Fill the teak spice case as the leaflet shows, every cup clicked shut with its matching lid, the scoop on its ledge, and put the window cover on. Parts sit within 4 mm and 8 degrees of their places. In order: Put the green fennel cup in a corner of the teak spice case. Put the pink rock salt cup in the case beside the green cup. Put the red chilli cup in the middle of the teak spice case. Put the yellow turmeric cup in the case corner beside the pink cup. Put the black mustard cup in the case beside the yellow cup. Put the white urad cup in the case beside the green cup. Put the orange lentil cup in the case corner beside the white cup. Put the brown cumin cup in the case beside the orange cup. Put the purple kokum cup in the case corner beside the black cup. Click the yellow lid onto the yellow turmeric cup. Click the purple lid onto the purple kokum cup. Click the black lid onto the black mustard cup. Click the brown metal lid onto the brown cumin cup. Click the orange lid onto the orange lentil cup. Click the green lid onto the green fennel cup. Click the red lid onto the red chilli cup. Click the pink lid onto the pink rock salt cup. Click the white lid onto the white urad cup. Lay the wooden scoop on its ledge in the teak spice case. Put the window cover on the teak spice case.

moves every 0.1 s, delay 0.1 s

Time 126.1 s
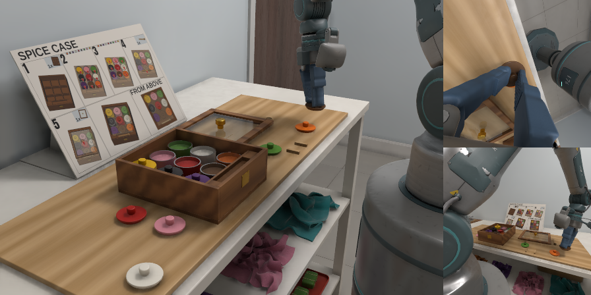C523 R563594551508597476532474409014e583472497

R466489451499490500500
R466491451499490500500
R465491451499490501500
R465491451499490501500
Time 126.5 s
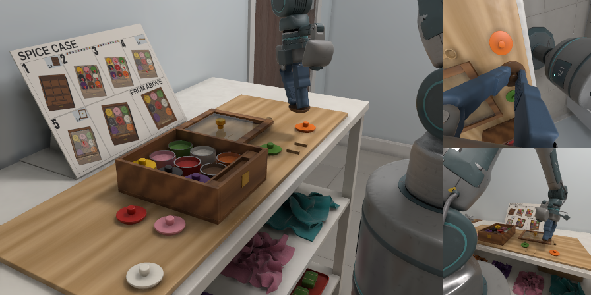C523 R548588530513597478547474416014e578465484

R465491450499490501500
R465492450499490501500
R465491451499490501500
R465491451499491500500
